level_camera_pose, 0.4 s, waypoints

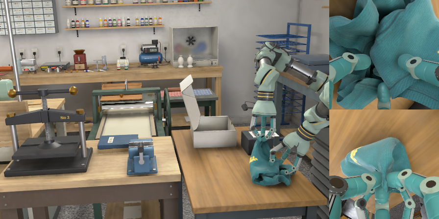R 363 494 1305, -8 98 -19, 97 13 23, 2, tips 0 -9 144, 8 6 143, -7 1 142. L 408 576 1232, -47 86 22, -88 -46 -9, 39, tips 0 28 147, 24 -14 146, -24 -14 146. Base. Camera 622, -1 27 96, 100 3 0
R591624576492598481597513523002t500500500i500500500m500500500 L602644558453586522412454491039t500500500i500500500m500500500 B500500500

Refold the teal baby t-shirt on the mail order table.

R591624576492598481597513523013t500518489i477486482m522491484 L601644558453586522412454491000t500481492i478513489m522512489
